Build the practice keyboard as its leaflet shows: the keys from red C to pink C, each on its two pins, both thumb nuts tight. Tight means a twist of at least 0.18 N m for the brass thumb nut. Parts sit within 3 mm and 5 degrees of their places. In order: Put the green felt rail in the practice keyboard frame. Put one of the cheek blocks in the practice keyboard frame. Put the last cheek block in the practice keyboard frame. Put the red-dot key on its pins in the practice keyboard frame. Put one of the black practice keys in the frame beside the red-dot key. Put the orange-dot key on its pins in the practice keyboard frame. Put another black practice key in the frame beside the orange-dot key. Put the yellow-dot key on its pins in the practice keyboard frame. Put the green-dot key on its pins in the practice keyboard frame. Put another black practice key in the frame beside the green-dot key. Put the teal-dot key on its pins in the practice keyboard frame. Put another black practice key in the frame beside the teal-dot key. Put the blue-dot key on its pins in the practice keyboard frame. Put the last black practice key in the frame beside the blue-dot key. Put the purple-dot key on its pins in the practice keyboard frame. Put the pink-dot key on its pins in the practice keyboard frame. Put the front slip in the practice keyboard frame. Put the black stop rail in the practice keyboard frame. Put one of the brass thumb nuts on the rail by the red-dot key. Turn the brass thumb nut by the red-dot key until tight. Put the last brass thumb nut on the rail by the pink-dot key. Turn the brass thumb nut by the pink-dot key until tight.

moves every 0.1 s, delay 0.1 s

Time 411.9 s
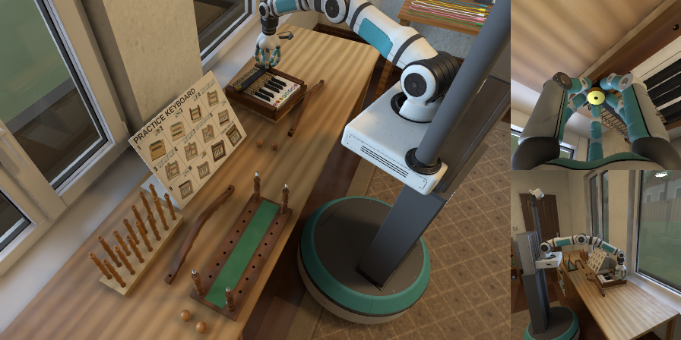C551 R515730598500600500441500419034t500475647i524492647m514520647r485521647l475492647e571628522

R501500500500447500500
R501500500501449500500t500502500i498501500m499498500r501498500l503501500
R501500500501455500500t500505500i495501500m497496500r503496500l505502500
R501500499500466500500l505502500
R500500499500482500500t500505500i495501500m497496500r503496500l506502500
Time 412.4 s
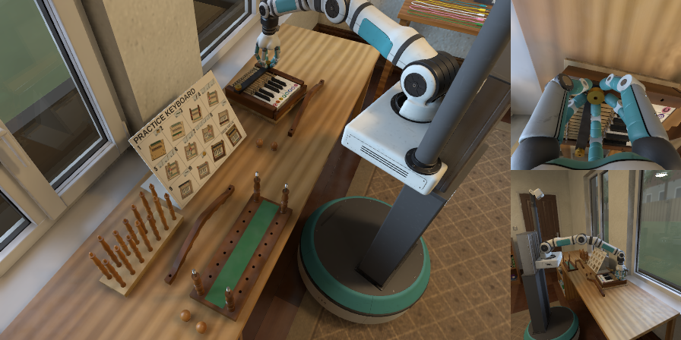C551 R515730598500600501528501404029t500478647i521493647m513518647r487519647l478493647e571628522

Rt500505500i496502500m497496500r503496500
Rt500507497i490503495m494491495r506491495l511503495
Rt500516490i477508485m485479484r514480485l524508484
R501501499500504500500t500521485i471509478m482474477r518475478l530510477
R501500500500517500500t500519487i474508481m483477480r516478481l527509480
